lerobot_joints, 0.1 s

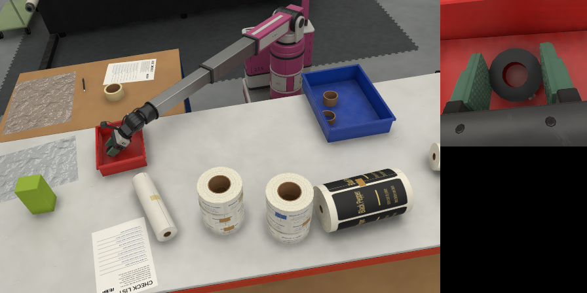R joints 47 95 352 353 -31 -52 -140, 813 -1052 531, 16 -77 -62, -98 -21 0, 51. Camera 2072 -583 1772, -68 2 -73, 13 99 -10
{"j1.pos": 47.2, "j2.pos": 94.9, "j3.pos": 352.3, "j4.pos": 353.5, "j5.pos": -30.9, "j6.pos": -52.0, "j7.pos": -139.5, "grip.pos": 54}

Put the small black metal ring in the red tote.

{"j1.pos": 47.1, "j2.pos": 94.9, "j3.pos": 352.5, "j4.pos": 353.6, "j5.pos": -31.0, "j6.pos": -52.0, "j7.pos": -139.5, "grip.pos": 78}
